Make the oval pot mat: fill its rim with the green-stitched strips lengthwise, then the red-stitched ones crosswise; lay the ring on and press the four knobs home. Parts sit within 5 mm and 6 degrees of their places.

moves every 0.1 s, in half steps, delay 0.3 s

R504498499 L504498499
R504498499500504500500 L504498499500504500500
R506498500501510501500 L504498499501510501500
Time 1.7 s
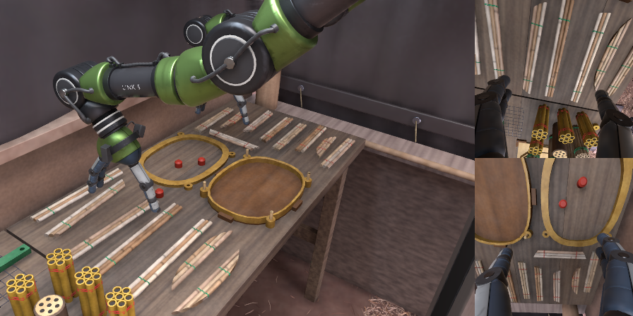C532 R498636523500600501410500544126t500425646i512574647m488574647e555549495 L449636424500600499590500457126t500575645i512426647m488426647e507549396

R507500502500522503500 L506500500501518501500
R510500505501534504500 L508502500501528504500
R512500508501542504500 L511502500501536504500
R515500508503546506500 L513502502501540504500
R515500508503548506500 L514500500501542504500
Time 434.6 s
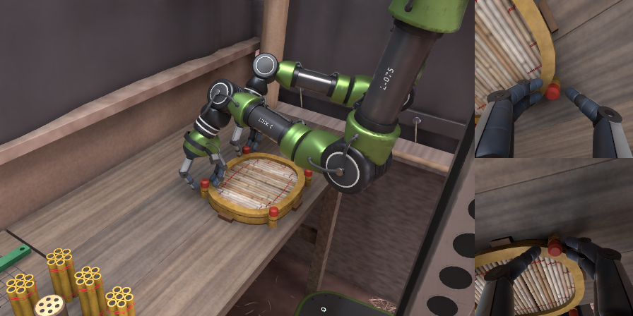C532 R516659516503600501565497576039t500470646i512526647m488526647e610604507 L488660472506600504408507462035t500527645i512475647m488474647e561604415

R501458499t500498500 L501454499
R506452503t500495500i500507500m500507500 L503446492t500506500i500494500m500494500
R513442507t500495500i500506500m500506500 L509436475499500501500t500506500i500493500m500493500
R524432516t500495500i500506500m500505500 L517428454497500503500t500506500i500494500
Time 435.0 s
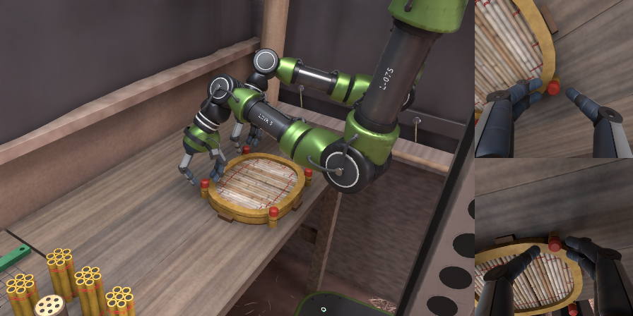C532 R516654516503600501565497576042t500469646i512528647m488528647e609604507 L488655472506600504408507462040t500529645i512472647m488472647e561604415

R535430525499500501500t500493500i500507500m500507500 L523428434t500508500i500492500m500492500
R543432531 L525430422497500506500t500505500m500495500
R548436534499500501500t500492500i500509500m500509500 L527434415t500508500i500491500m500491500
R551436537t500495500i500505500m500505500 L528436413497500506500t500505500i500495500m500494500
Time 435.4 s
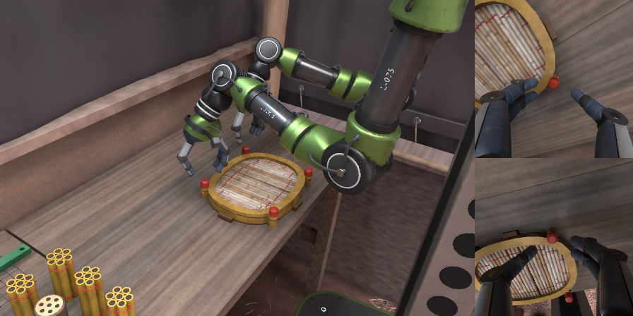C532 R518646518503600501565497576054t500464646i512535647m488535647e610604507 L489645468505600504408506462054t500536645i512465647m488465647e563604412

R551436537499500501500t500491500i500509500m500509500 L527438412t500509500i500491500m500491500
R550436535t500495500i500505500m500505500 L528440413496500504500t500505500i500495500m500495500
R547442535t500491500i500510500m500510500 L528444419496500504500t500510500i500490500m500491500
R540450531500500500500t500495500i500506500m500506500 L525450430t500505500i500495500m500495500
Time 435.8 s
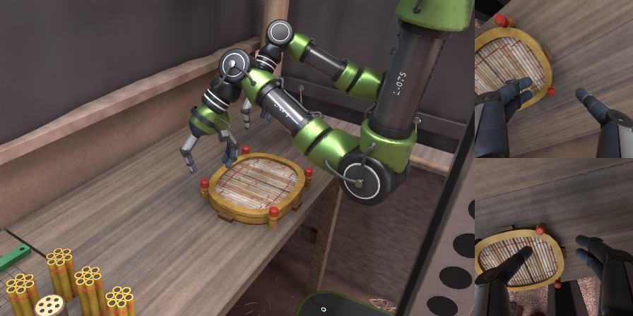C532 R525635523502600500565498576070t500456646i512543647m488543647e613605507 L493635455503600503408503462070t500544645i512457647m488457647e570605406

R532460525t500490500i500510500m500510500 L520462445497500503500t500510500i500490500m500490500
R522472518500500500500 L513474461
L509486478499500501500
R507492504m500502499
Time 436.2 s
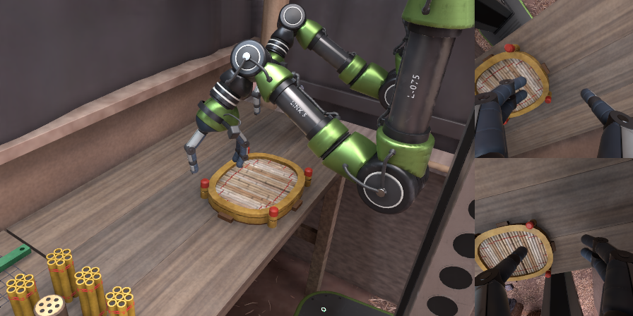C532 R532627528501600500565499576087t500447646i512552647m488552647e614605507 L497626443500600501408501462087t500553645i512449647m488449647e576605401

hold
hold
L501498499
hold
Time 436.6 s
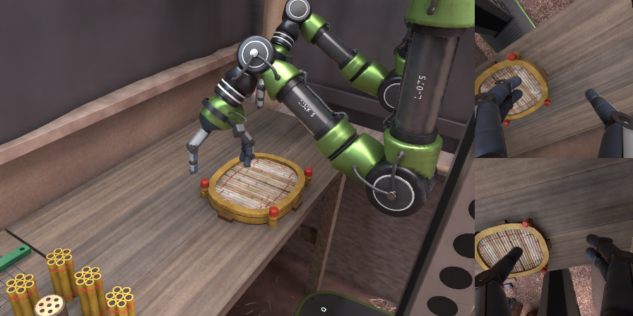C532 R534624530501600500565499576100t500441646i512558647m488558647e614605507 L498624439500600501408500462099t500559645i512442647m488442647e578604401

hold
hold
hold
hold
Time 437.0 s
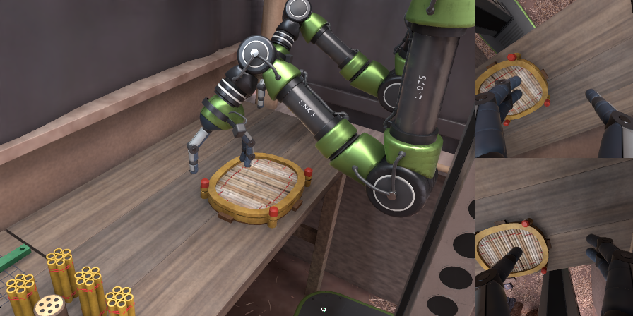C532 R534624530501600500565499576100t500441646i512558647m488558646e614605507 L498624439500600500408500462099t500559645i512442647m488442647e578604401

hold
hold
hold
hold
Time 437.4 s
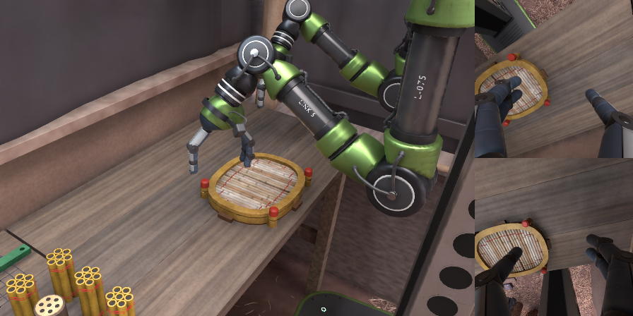C532 R534624530501600500565499576100t500441646i512558647m488558646e614605507 L498624439500600500408500462099t500559645i512442647m488442647e578604401

done
